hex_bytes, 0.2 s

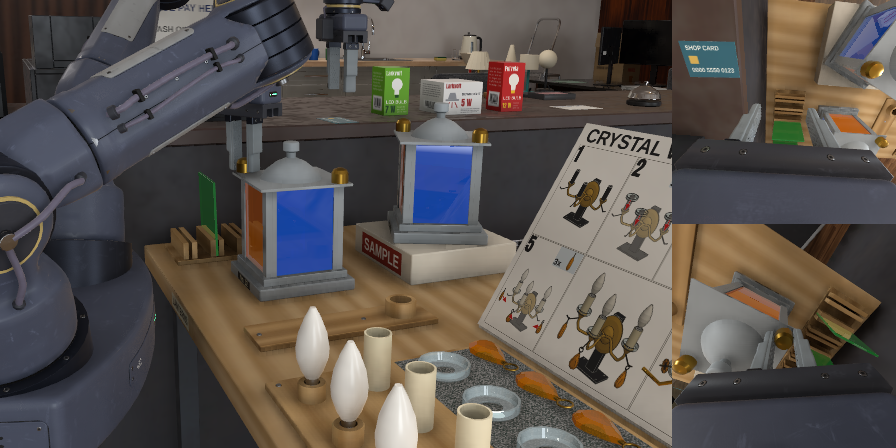R -135 203 1120, 1 100 0, -84 0 55, 24. L 11 100 1356, 0 100 0, 40 0 -92, 60. Base. Camera 382, 0 26 97, 100 -2 0

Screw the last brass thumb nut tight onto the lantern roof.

7FF7FF8007ED813DA1D54800800800800800800746800800800
